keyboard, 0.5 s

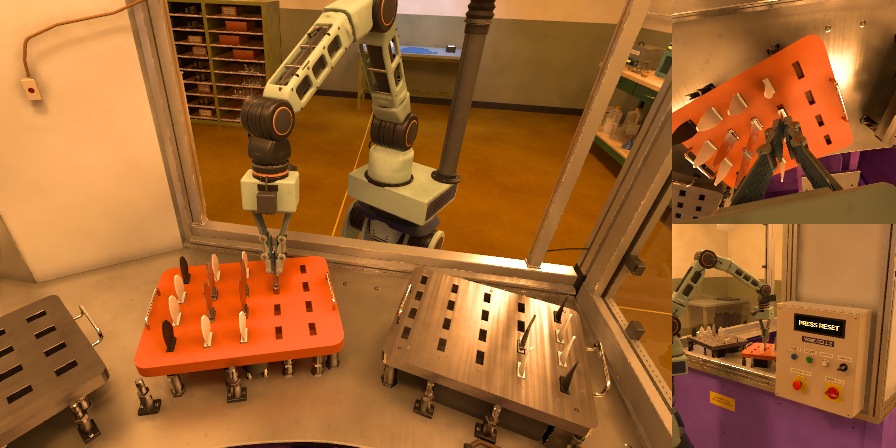R -107 470 582, 0 99 -12, 100 0 -3, 5. Base. Camera 637, 2 54 84, 100 -3 0

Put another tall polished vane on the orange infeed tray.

> f11 x5
